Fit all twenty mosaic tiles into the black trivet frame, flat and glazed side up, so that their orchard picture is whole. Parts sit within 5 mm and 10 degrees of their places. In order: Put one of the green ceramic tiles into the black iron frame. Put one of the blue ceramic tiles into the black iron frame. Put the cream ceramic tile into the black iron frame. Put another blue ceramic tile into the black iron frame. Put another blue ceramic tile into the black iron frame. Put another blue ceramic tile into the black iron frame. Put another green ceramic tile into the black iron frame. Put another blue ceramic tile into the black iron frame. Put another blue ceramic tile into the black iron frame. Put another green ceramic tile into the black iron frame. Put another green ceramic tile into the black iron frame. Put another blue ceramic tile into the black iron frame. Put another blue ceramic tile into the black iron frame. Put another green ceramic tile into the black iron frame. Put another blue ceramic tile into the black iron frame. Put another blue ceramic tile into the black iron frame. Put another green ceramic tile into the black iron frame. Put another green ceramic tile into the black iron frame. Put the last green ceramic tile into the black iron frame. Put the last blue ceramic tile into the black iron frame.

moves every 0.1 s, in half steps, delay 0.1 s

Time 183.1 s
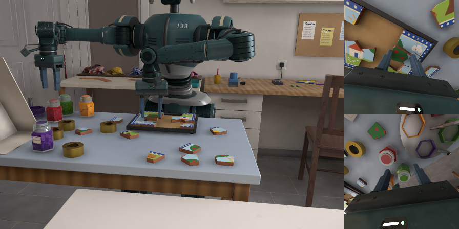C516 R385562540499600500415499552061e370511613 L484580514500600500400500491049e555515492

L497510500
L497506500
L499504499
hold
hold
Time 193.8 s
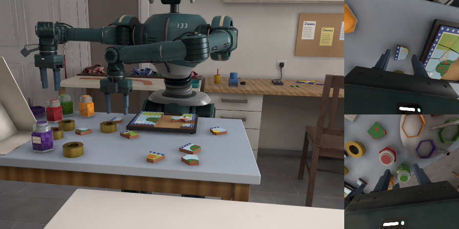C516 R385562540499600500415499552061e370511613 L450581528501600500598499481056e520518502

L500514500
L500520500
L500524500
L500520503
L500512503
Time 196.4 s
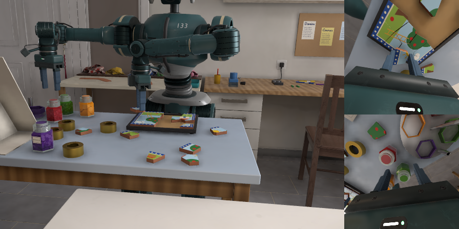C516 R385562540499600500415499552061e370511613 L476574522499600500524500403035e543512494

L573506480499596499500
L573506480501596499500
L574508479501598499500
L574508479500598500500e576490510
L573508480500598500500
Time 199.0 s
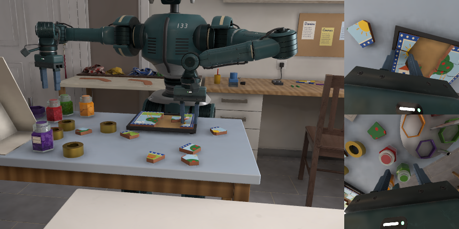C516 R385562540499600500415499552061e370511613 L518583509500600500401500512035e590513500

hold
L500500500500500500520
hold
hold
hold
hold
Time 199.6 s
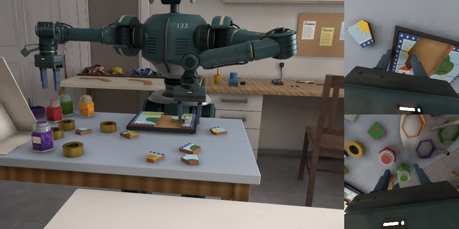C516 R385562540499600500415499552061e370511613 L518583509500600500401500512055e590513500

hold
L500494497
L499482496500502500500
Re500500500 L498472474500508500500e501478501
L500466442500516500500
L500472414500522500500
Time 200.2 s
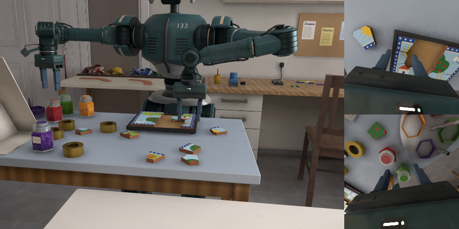C516 R385562540499600500415499552061e370511613 L517579505500600500401500516055e591511500

L499488398500528500500
L496500392500530500500
L495506391500530500500
L495510394499530499500
L496512395497530500500e464500485
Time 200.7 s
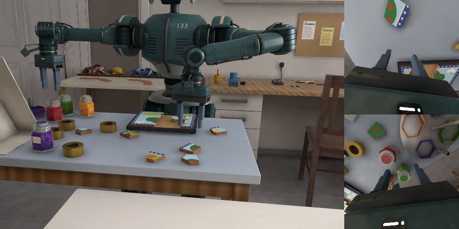C516 R385562540499600500415499552061e370511613 L517577477500600501409499541055e588510499

L498512408499526501500e464504485
L500510425499522501500
L500510450499516499500
L498508472499508499500
L499504487
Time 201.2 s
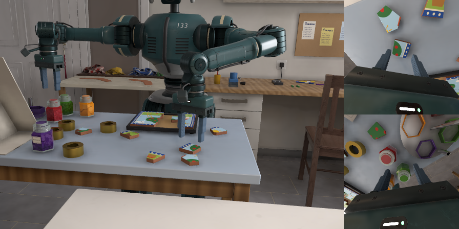C516 R385562540499600500415499552061e370510613 L516580457500600501419500558055e579511496

hold
hold
hold
L500508500500500500506
L500514500
L500522500
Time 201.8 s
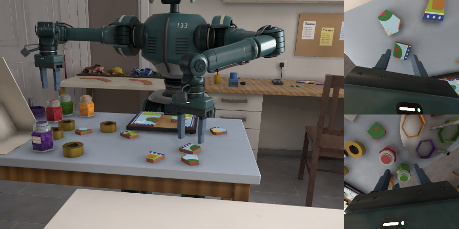C516 R385562540499600500415499552061e370510613 L516581456500600500419500559055e578512496

L500526500
L501522499
L501514499
hold
hold
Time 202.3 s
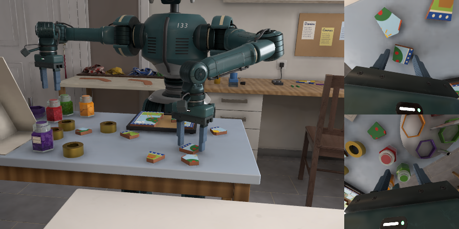C516 R385562540499600500415499552061e370510613 L516586456500600500419500559061e578515495

hold
L500500500500500500481
hold
hold
hold
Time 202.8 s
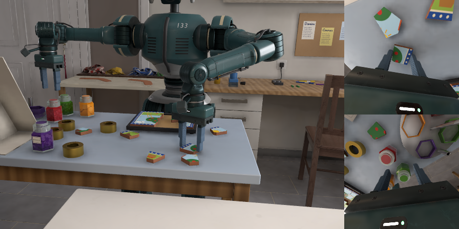C516 R385562540499600500415499552061e370510613 L516586456500600500419500559047e578515495

hold
L500500500500500500494
L499492501
L497478503500496500500
L490460515500478500500
L481446538500450500500
L472448557500424500500
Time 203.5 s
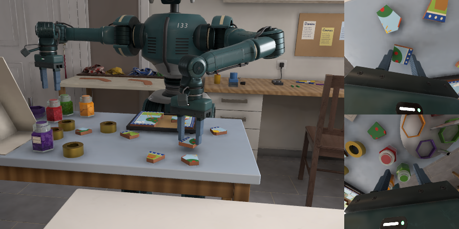C516 R385562540499600500415499552061e370510613 L515580459500600500413500549046e578513495

L465466573500408500500e501474501
L463486580500400500500
L463498583500398500500
L464504581501398501500
L463506580501396501500
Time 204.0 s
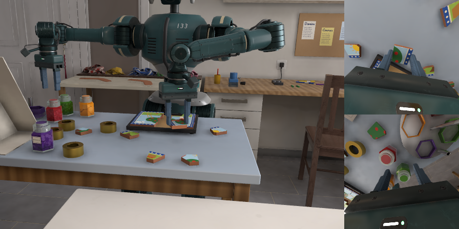C516 R385562540499600500415499552061e370511613 L506574479500600499407500464046e578508495

L463508580501396501500
L463510577500398500500e465496492
L466510571501406501500
L476510559501422501500
L485510542500444500500
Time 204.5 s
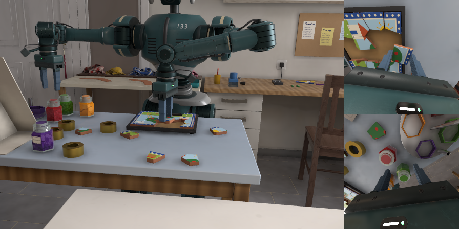C516 R385562540499600500415499552061e370511613 L497577500500600500470499404046e570508494

L490508524501468499500
L494504511501486499500
hold
hold
hold
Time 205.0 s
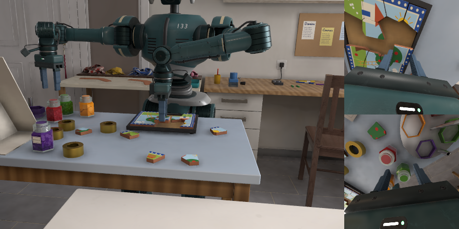C516 R385562540499600500415499552061e370511613 L495578505501600500491500400046e567509493

L503504500
L501508501
L501512501
L500514500
L499516499
L497514497
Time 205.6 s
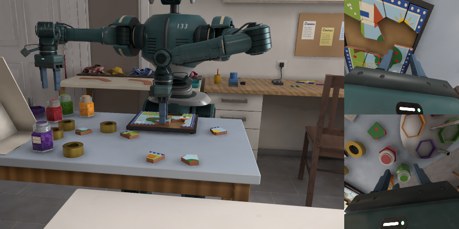C516 R385562540499600500415499552061e370511613 L495581505501600500491500400046e567510493

L499510499
L499508499
hold
hold
hold
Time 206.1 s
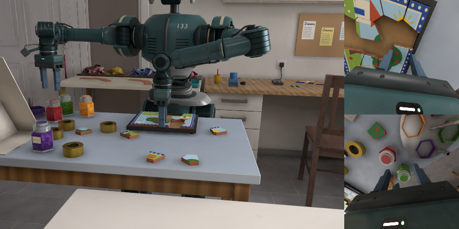C516 R385562540499600500415499552061e370511613 L495583505501600500491500400046e566512493

L500500500500500500516
hold
hold
hold
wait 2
L500492497
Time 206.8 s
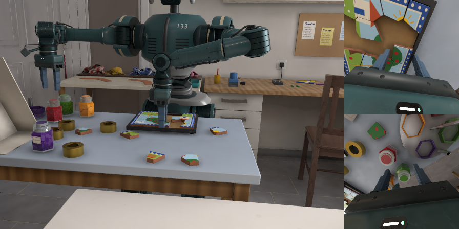C516 R385562540499600500415499552061e370511613 L494583505501600500491500400062e566512493

L502480493
L510472470
L521468438500498500500
L527474410
L533484393500498500500
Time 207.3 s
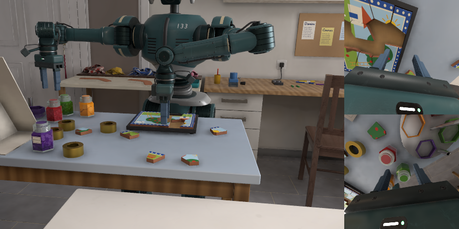C516 R385562540499600500415499552061e370511613 L497577495500600500492500400062e570509494

L535496389500498500500
L537504389499496501500
L539508388e503504500
L536510385500498500500e489506497
L532510386500498500500e475510494
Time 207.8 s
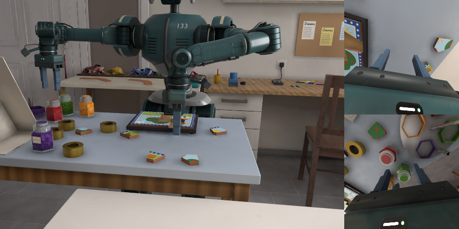C516 R385562540499600500415499552061e370511613 L507577465500600500494500400062e575510495

R500502500 L530512390
L529510403497498500500
L524510421
L518510447
L508508470
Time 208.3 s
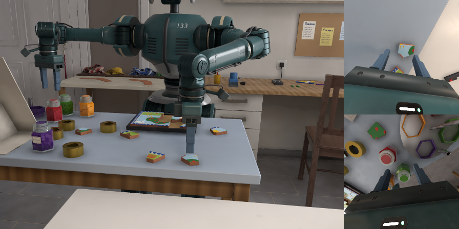C516 R385562540499600500415499552061e370511613 L515580439500600500496500400062e566513493

L502504487
hold
L499500499500498500500
hold
hold
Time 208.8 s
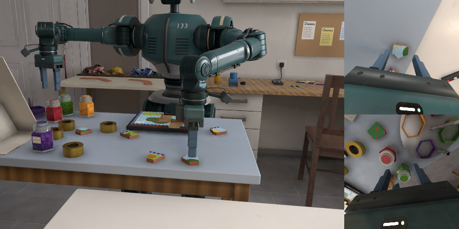C516 R385562540499600500415499552061e370511613 L515580437500600500497500400062e563514493

L499506501
L499514501
L497522503
L497526503
L499522501500498500500
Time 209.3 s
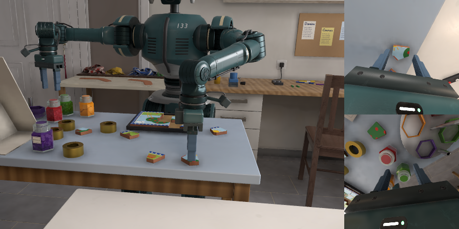C516 R385562540499600500415499552061e370511613 L515584437500600500497500400062e563516493

L500514500
hold
hold
hold
L500500500500500500482
hold
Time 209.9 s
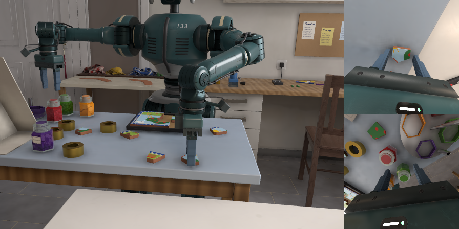C516 R385562540499600500415499552061e370511613 L515586437500600500498500400062e562517493

hold
hold
hold
hold
L500492500500502500495
L499476504500504500500
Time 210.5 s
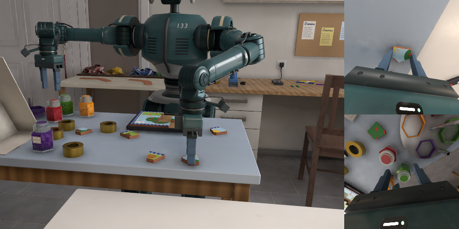C516 R385562540499600500415499552061e370511613 L515586437500600500498500400048e562517493

L497458525500518500500
L495444561500540500500
L494446595500562500500
L492466619500578500500
L489486630501586499500
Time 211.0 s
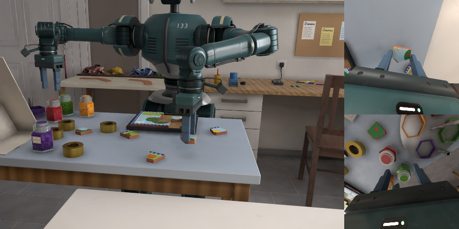C516 R385562540499600500415499552061e370511613 L514575452500600499463499407048e573511494

L488500634501590499500e541486514
L488506634503590500500
L489508633503590500500
L490510629503590500500
L489514627501588499500
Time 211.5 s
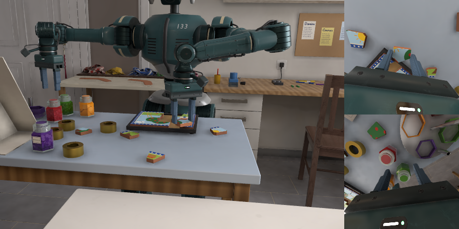C516 R385562540499600500415499552061e370511613 L511575487500600499407499464048e584508497

L488514617501578499500
L491512597501564499500
L493510568503544500500e480502494
Re500496500 L495506538501524501500e486498497
L495502515500510500500
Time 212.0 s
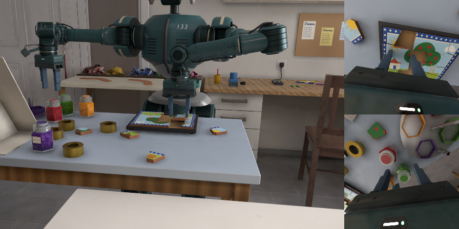C516 R385562540499600500415499552061e370511613 L509578512500600500402500522048e580509496

L499502504
hold
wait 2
L499502501
L497506503
L499510504
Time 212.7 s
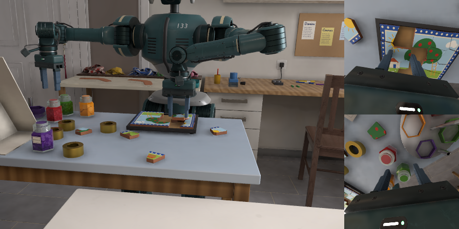C516 R385562540499600500415499552061e370511613 L508579513500600500403500524048e579509496

L500514503
L500514503
L501510501
L501506501
L501504501
